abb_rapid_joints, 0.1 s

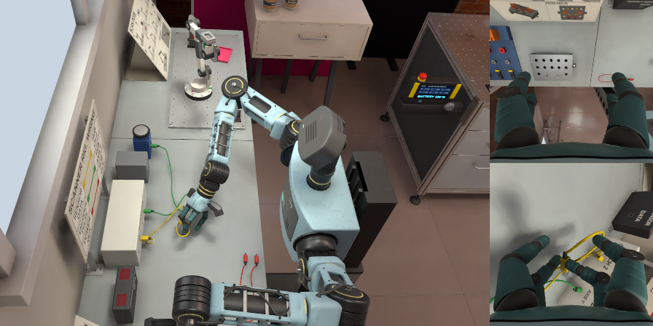R joints 98 52 -117 133 50 -44 51, 424 -59 68, 42 43 -80, 54 58 60, 60, tips 19 -39 131, 19 38 131, -19 -3 121, -19 -24 134. L joints -1 135 11 84 135 -101 94, 397 427 387, 0 0 -100, 0 -100 0, 112, tips 19 66 131, 19 -66 131, -19 -66 131, -19 66 131. Torso joints 701. Base. Camera 390 742 1358, -11 -64 -76, -99 6 9
T_ROB_R: MoveAbsJ [98.3,51.7,-116.6,132.8,49.8,-44.4,51.3], vmax, fine, tool0;
T_ROB_R: g_MoveTo 60.3;
T_ROB_R: Set_thumb [18.6,-38.6,131.0];
T_ROB_R: Set_index [18.6,37.9,131.0];
T_ROB_R: Set_middle [-18.6,-2.6,121.4];
T_ROB_R: Set_ring [-18.6,-23.5,134.1];
T_ROB_L: MoveAbsJ [-0.7,135.4,11.0,83.8,135.1,-101.4,93.5], vmax, fine, tool0;
T_ROB_L: g_MoveTo 111.7;
T_ROB_L: Set_thumb [18.6,66.1,131.1];
T_ROB_L: Set_index [18.6,-66.1,131.0];
T_ROB_L: Set_middle [-18.6,-66.1,131.0];
T_ROB_L: Set_ring [-18.6,66.1,131.0];
Set_torso [701.3];
Set_base [0.0,0.0,0.0];

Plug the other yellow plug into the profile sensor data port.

T_ROB_R: MoveAbsJ [95.8,42.3,-116.9,121.8,50.2,-26.8,40.9], vmax, fine, tool0;
T_ROB_R: g_MoveTo 60.5;
T_ROB_R: Set_index [18.6,37.8,130.5];
T_ROB_R: Set_middle [-18.6,-13.9,114.0];
T_ROB_R: Set_ring [-18.6,-6.5,129.4];
T_ROB_L: MoveAbsJ [-0.7,135.5,11.0,83.7,135.2,-101.5,93.5], vmax, fine, tool0;
